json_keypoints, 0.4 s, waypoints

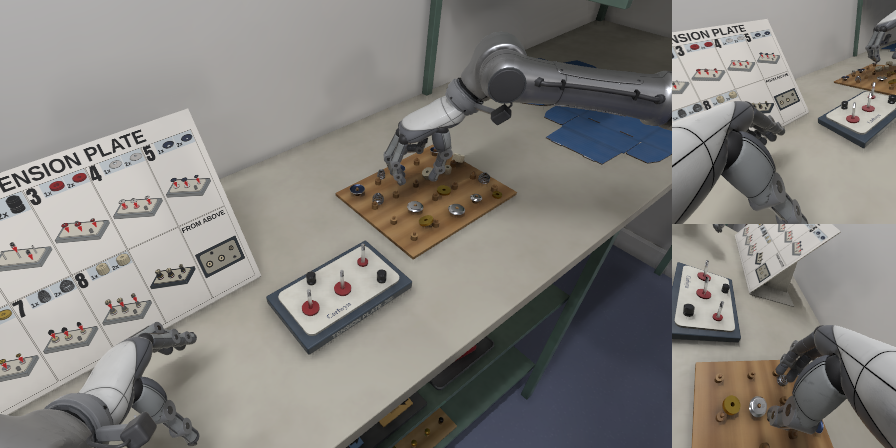R 598 -386 97, 0 1 -100, 71 71 1, 42, tips 14 22 134, 26 80 135, 6 79 136, -11 43 71. L 532 126 78, -6 -45 -89, -91 40 -15, 104, tips 9 10 133, 25 -112 135, 6 -113 135, -11 -113 131. Base. Camera 189 160 601, 56 -47 -68, -67 -74 -4
{"right": {"points": [598.4, -387.0, 216.7, 576.5, -407.7, 96.5, 620.2, -364.3, 96.8], "thumb": [13.8, 21.7, 134.3], "index": [26.1, 79.6, 135.2], "middle": [6.4, 79.3, 135.7], "ring": [-10.6, 43.2, 70.9]}, "left": {"points": [539.0, 180.9, 184.8, 476.1, 151.1, 69.2, 588.1, 101.7, 87.1], "thumb": [8.8, 9.9, 133.1], "index": [24.9, -112.5, 134.8], "middle": [6.5, -112.6, 135.3], "ring": [-11.4, -113.3, 131.3]}, "base": [0.0, 0.0, 0.000]}

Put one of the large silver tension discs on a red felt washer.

{"right": {"points": [596.3, -389.4, 146.7, 574.6, -410.5, 26.6, 618.2, -367.4, 26.8], "thumb": [13.9, 21.3, 134.3], "ring": [-10.6, 43.4, 70.2]}, "left": {"points": [539.1, 180.9, 184.9, 476.1, 151.2, 69.3, 588.1, 101.8, 87.1]}}
